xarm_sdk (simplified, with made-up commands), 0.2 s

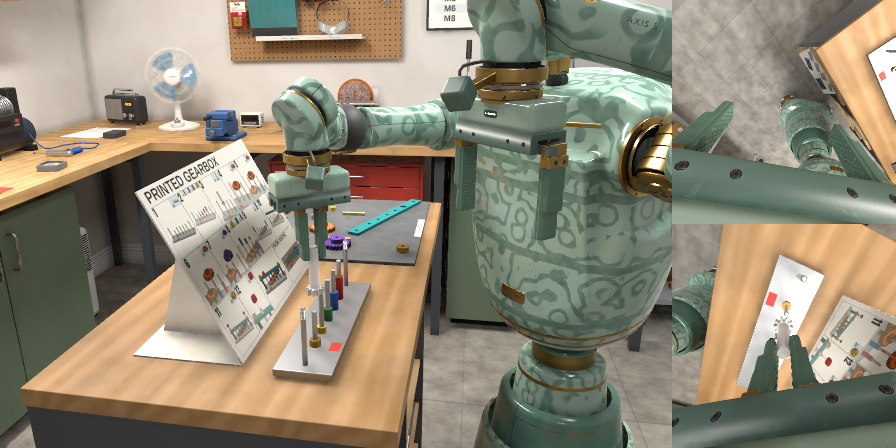R 567 -2 168, -2 0 -100, 99 -11 -2, 14. L 486 305 295, 0 0 -100, 0 -100 0, 110. Base. Camera 932 771 490, -44 -84 -31, -88 47 -3
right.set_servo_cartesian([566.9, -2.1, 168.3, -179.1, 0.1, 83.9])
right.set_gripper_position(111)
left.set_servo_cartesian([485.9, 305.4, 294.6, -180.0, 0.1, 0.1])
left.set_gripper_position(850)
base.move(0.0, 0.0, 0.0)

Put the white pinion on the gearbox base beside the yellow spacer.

right.set_servo_cartesian([571.5, 7.0, 148.7, -179.7, -0.3, 84.0])
right.set_gripper_position(4)
left.set_servo_cartesian([485.8, 304.9, 294.9, -180.0, 0.0, 0.1])
